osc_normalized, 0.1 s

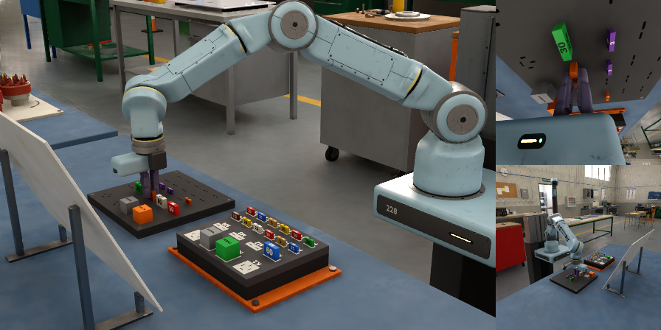R 644 -300 38, 0 0 -100, -100 -1 0, 8. Base. Camera 1204 792 537, -56 -75 -35, -80 60 -2

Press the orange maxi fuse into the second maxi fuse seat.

[0.000, 0.000, 0.000, 0.000, 0.000, 0.000, 1.00, 0.000, 0.000, 0.000]
